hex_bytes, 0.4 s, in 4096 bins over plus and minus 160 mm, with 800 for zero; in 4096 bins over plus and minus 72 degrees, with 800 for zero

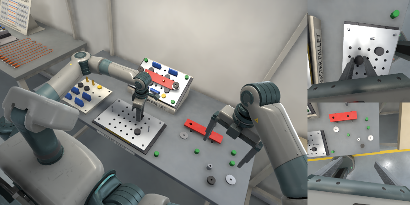R 297 555 343, 0 100 0, 70 0 -72, 128. L -4 807 687, -1 100 0, -29 0 -96, 35. Base. Camera 867, 7 71 71, 100 -9 0

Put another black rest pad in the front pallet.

8008008008008008000008047F886A7FE806800FFF800800800
